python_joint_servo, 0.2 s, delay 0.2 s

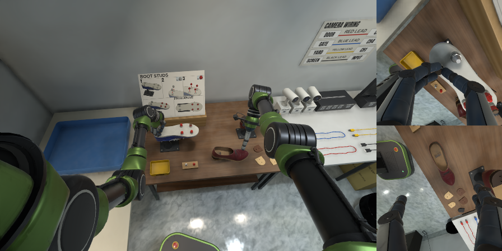R joints -9 61 15 6 -115 10, 674 -115 1064, 0 0 -100, 100 0 0, 126, tips 0 -75 146, 12 74 147, -12 74 147. L joints 18 20 72 27 -62 134, 630 353 965, -1 1 -100, 93 -36 -2, 2, tips 0 12 144, 12 -5 143, -12 -9 144. Torso joints 819. Base. Camera 110 22 1816, 58 17 -80, 28 -96 0
right.servo_j([-0.158, 1.059, 0.266, 0.112, -2.013, 0.170])
right.gripper.move(0.126)
right.move_thumb(0.000, -0.075, 0.146)
right.move_index(0.012, 0.074, 0.147)
right.move_middle(-0.012, 0.074, 0.147)
left.servo_j([0.310, 0.346, 1.250, 0.465, -1.074, 2.343])
left.gripper.move(0.002)
left.move_thumb(0.000, 0.012, 0.144)
left.move_index(0.012, -0.005, 0.143)
left.move_middle(-0.012, -0.009, 0.144)
torso.move(0.819)
base.move(0.000, 0.000, 0.000)

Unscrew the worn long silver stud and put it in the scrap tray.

right.servo_j([-0.158, 1.058, 0.267, 0.112, -2.015, 0.170])
left.servo_j([0.315, 0.341, 1.255, 0.464, -1.085, 2.344])
left.gripper.move(0.010)
left.move_thumb(0.000, 0.016, 0.143)
left.move_index(0.012, -0.009, 0.143)
left.move_middle(-0.012, -0.013, 0.144)
